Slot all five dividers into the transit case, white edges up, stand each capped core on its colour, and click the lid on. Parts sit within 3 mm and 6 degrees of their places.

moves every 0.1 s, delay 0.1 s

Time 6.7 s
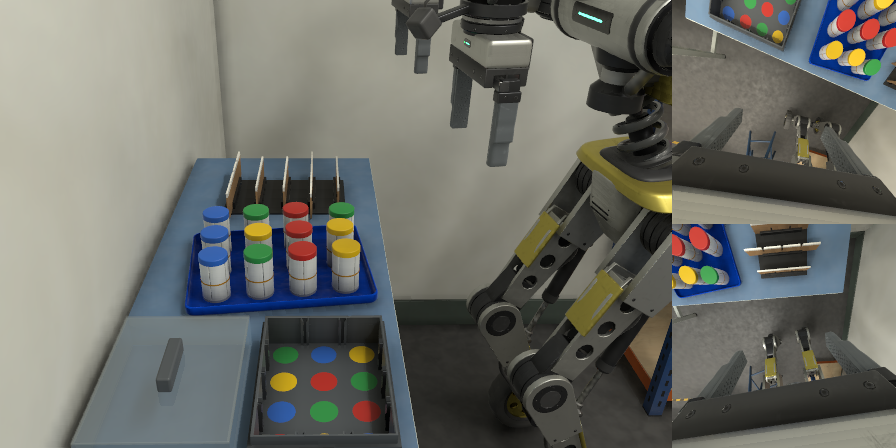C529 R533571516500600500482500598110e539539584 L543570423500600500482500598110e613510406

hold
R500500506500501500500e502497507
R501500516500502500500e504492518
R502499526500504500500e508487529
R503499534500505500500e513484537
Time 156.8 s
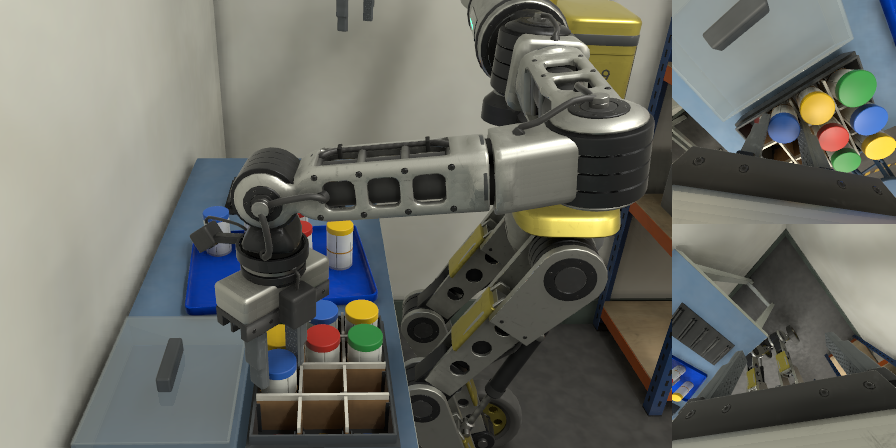C529 R512571592500600500546500589110e563543634 L487620380500600500569500572039e558554378

hold
hold
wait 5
L500500500500500500515
hold
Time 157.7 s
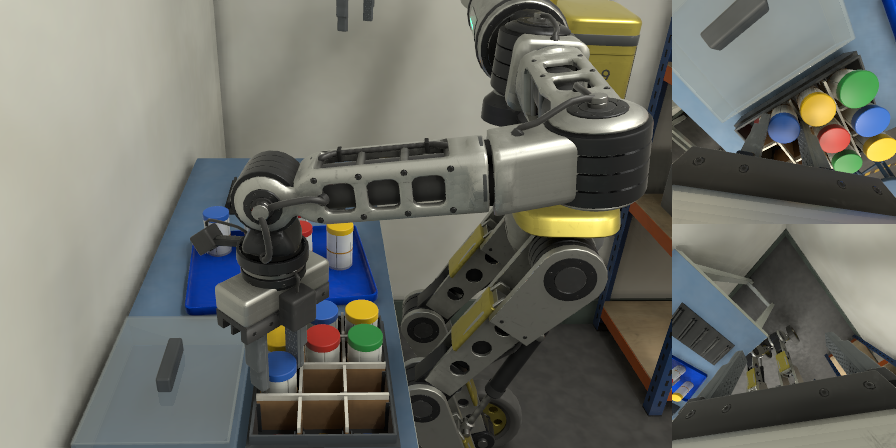C529 R512571592500600500546500589110e563543634 L487620380500600500569500572055e558554378

hold
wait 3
L500494500
L500486500
L500478501
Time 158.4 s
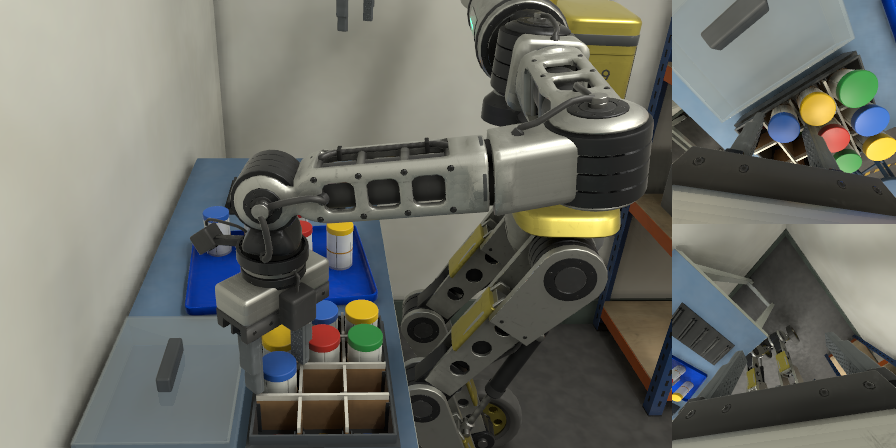C529 R512571592500600500546500589110e563543634 L487618380500600500569500572054e559554378

L499474505
L495480520
L492490535
L492497544
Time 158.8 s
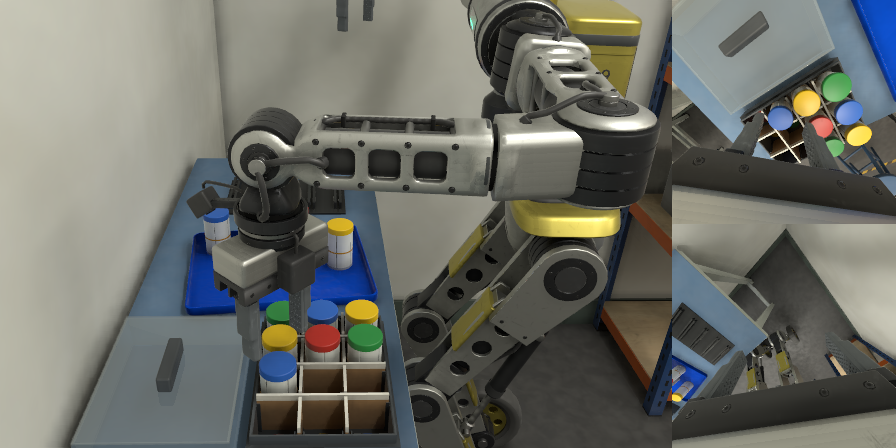C529 R512571592500600500546500589110e563543634 L485609386500600500569500572054e557553378

L493500547
L493501547
L492501547
L492500547
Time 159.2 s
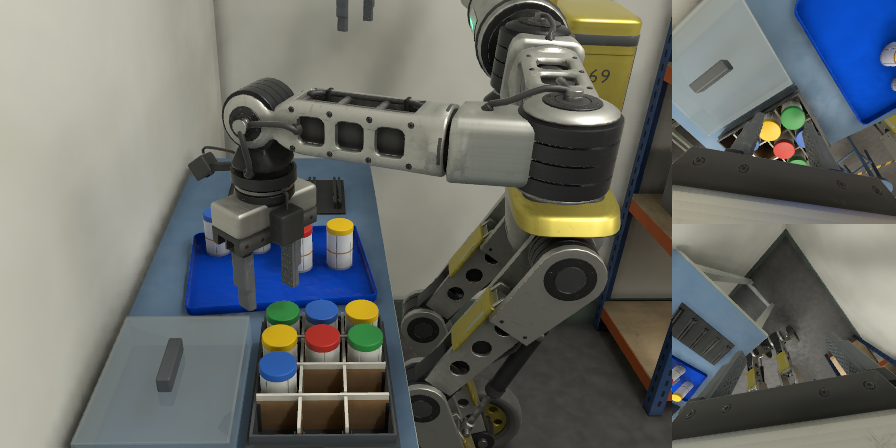C529 R512571592500600500546500589110e563543634 L482609406500600499569501572054e548553379

L492499548
L492498549
Re500501500 L493499549e467495513
L492499548
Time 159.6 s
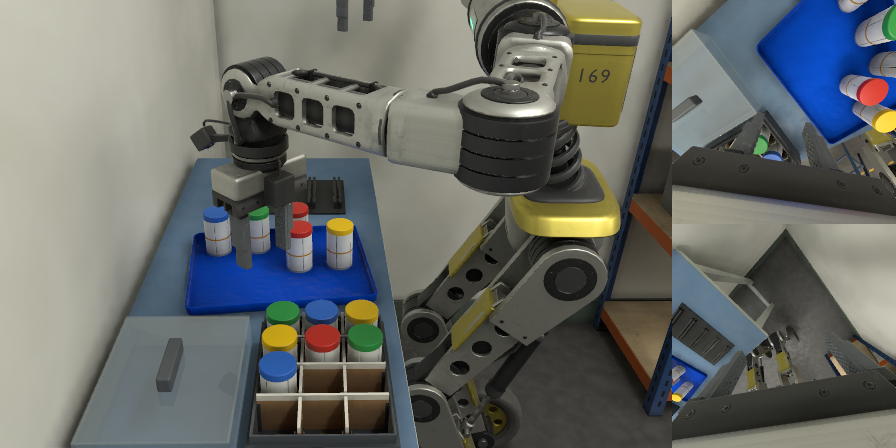C529 R512571592500600500546500589110e563543634 L479609427500600500569500572054e534552384

L490499547
L490500547
L490500546
L491500546
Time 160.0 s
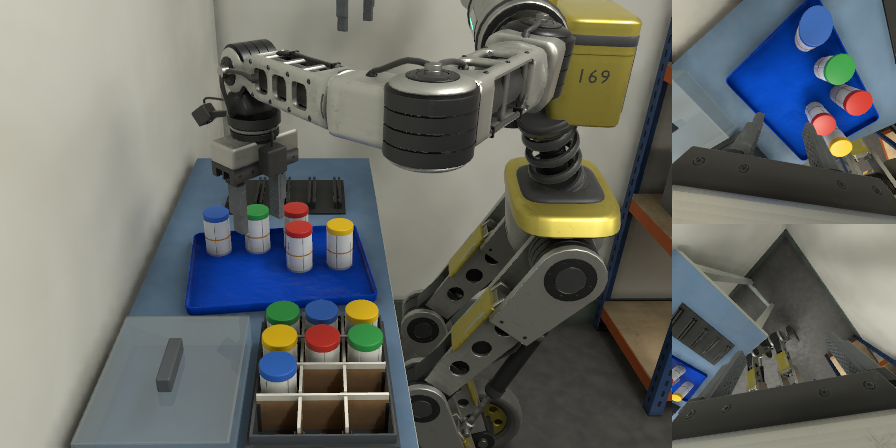C529 R512571592500600500546500589110e563543634 L474609448500600499569500572054e518551394

L492502546e469496529
L494508537
L496515525
L498519513
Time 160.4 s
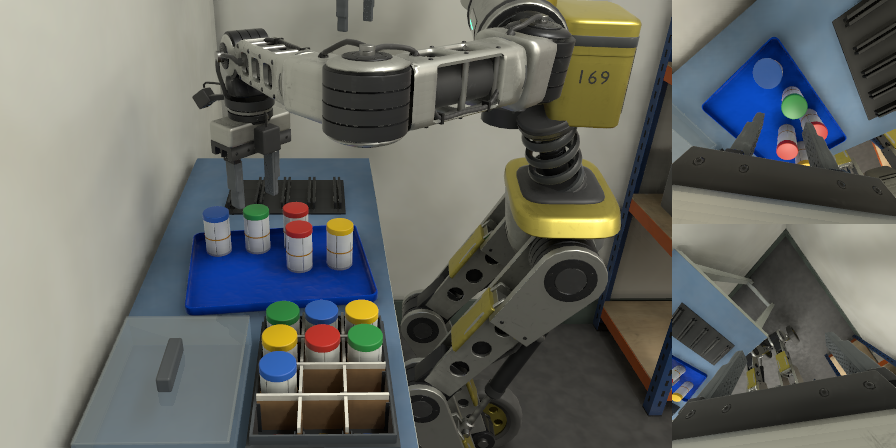C529 R512571592500600500546500589110e563543634 L471611466500600499569500572054e507551405

L499519504
L499517501
L500514500
L500508500
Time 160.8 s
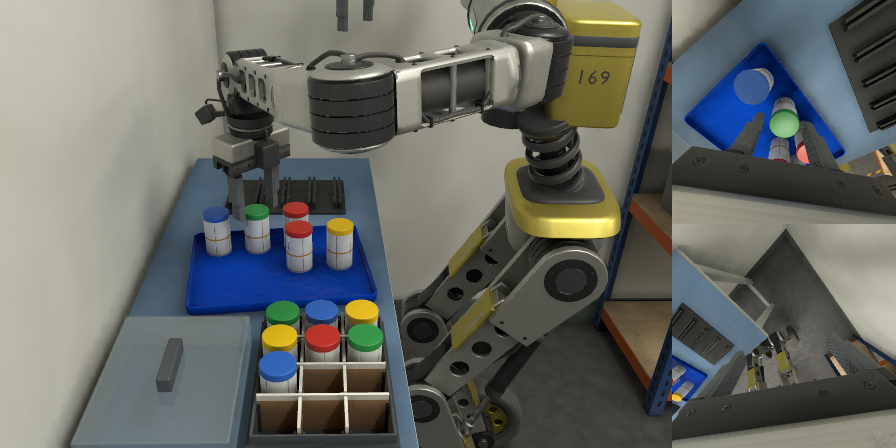C529 R512571592500600500546500589110e563543634 L471619468500600500569500572054e506554406

hold
hold
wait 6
L500500500500500500480
hold
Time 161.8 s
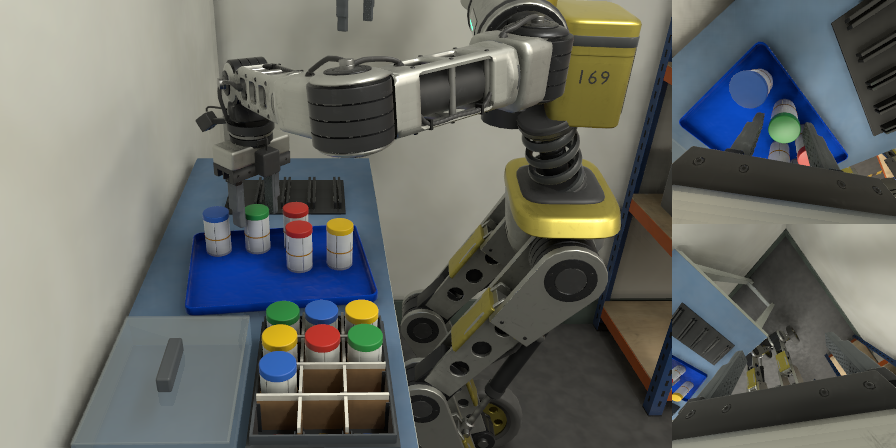C529 R512571592500600500546500589110e563543634 L471620468500600500569500572054e506555406

hold
hold
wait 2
Re502495501 L500493500e500493500
L500485500
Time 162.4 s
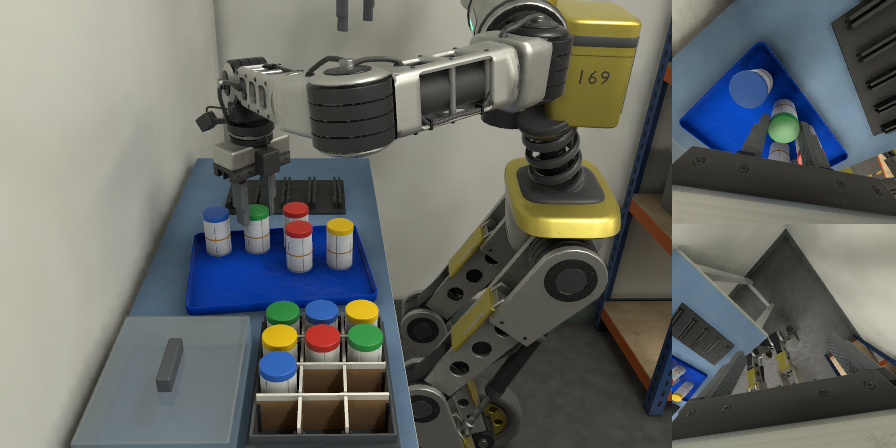C529 R512571592500600500546500589110e563543635 L471619468500600500569500572039e506554406

L500477500
L500472499
L500468499
L501467498
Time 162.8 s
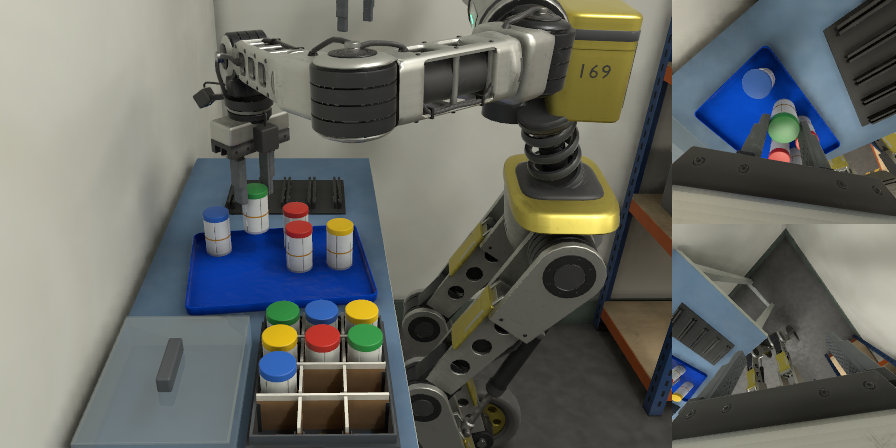C529 R512571592500600500546500589110e564542635 L471607468500600500569500572039e506549405

L503470492
L506476482
L510486470
L513495461
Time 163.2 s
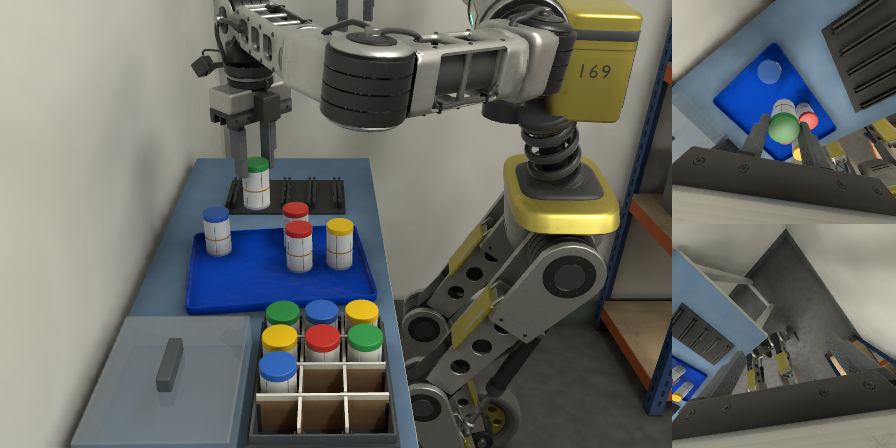C529 R512571592500600500546500589110e564542635 L473597460500600500569500572039e512546399

L513500458
L513501458
L513500458
L513499458
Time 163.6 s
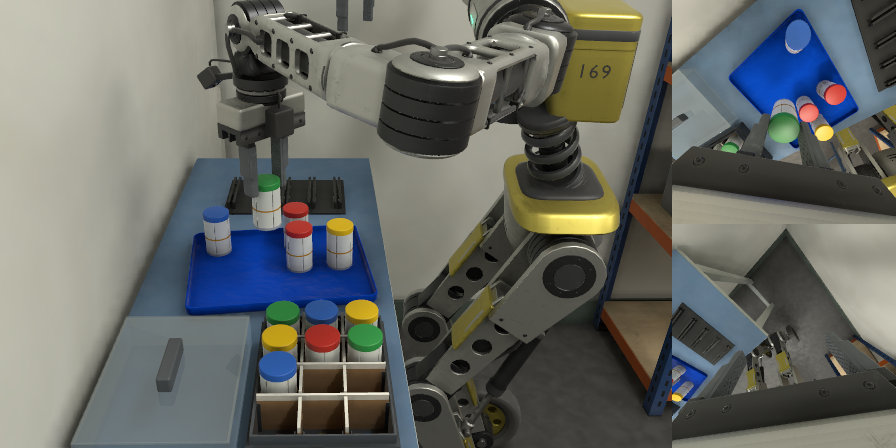C529 R512571592500600500546500589110e564542635 L479597442500600500569500572039e527548388

L514500458
L514501457
L513500457
L513499456
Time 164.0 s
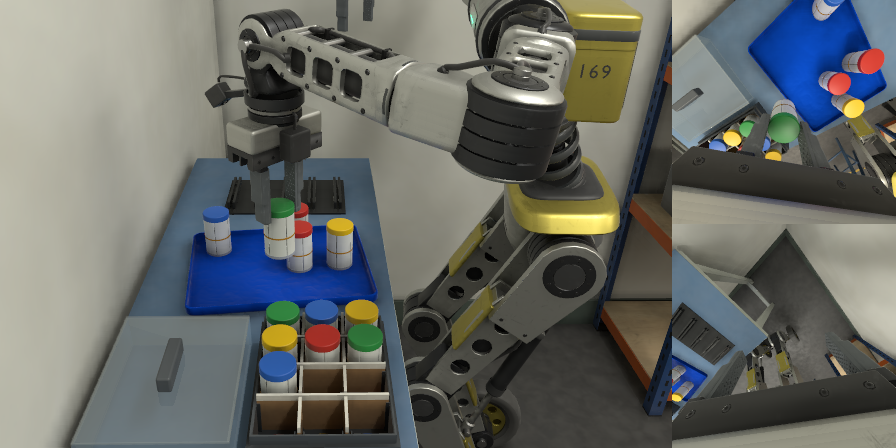C529 R512571592500600500546500589110e564542635 L485597423500600500569500572039e543550381

L513498456
L514498457
L513499457e530506496
L512501456
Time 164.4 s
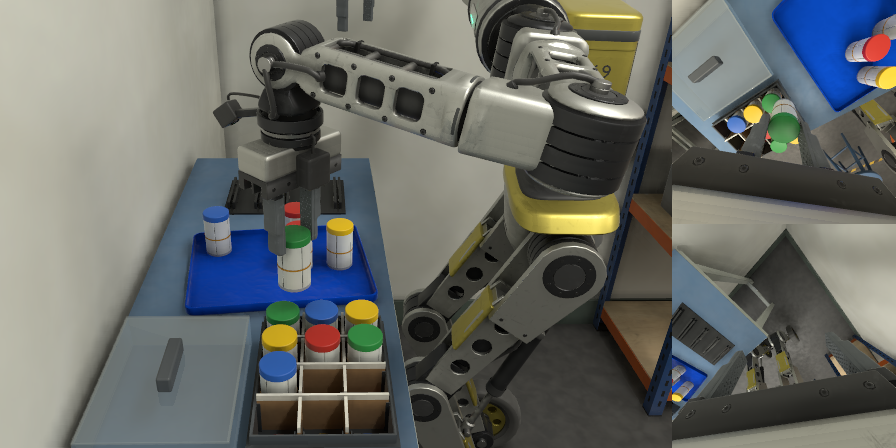C529 R512571592500600500546500589110e564542635 L491596404500600500569500572039e558552378

Re499500500 L512500457e524508499
L513500459
L512502462
L511506466
